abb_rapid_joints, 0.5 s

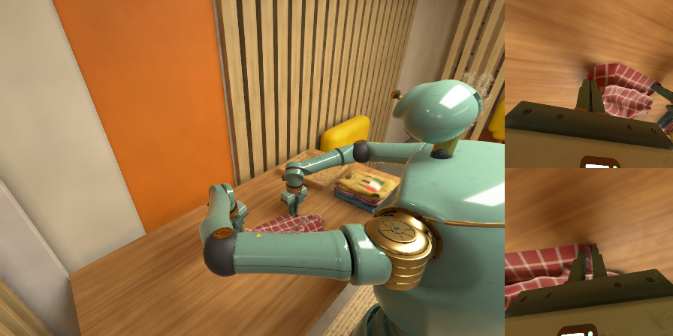R joints 88 11 -92 74 -133 98 42, 547 -29 773, 0 0 -100, -13 -99 0, 13. L joints 100 48 -101 85 -100 81 10, 571 253 833, 0 -27 -96, 0 -96 27, 2. Torso joints 231. Base. Camera 32 613 1477, 67 -55 -50, -66 -75 -6
T_ROB_R: MoveAbsJ [87.5,11.0,-91.8,74.4,-133.3,98.0,41.9], vmax, fine, tool0;
T_ROB_R: g_MoveTo 12.5;
T_ROB_L: MoveAbsJ [100.1,48.1,-100.7,84.9,-100.3,80.5,10.1], vmax, fine, tool0;
T_ROB_L: g_MoveTo 1.5;
Set_torso [231.2];
Set_base [0.0,0.0,0.0];

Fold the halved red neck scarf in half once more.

T_ROB_R: MoveAbsJ [87.1,10.5,-92.0,73.9,-133.5,97.6,42.2], vmax, fine, tool0;
T_ROB_R: g_MoveTo 6.8;
T_ROB_L: MoveAbsJ [100.1,48.0,-100.6,84.7,-100.2,80.6,10.0], vmax, fine, tool0;
T_ROB_L: g_MoveTo 0.0;
Set_base [-0.1,0.2,0.0];
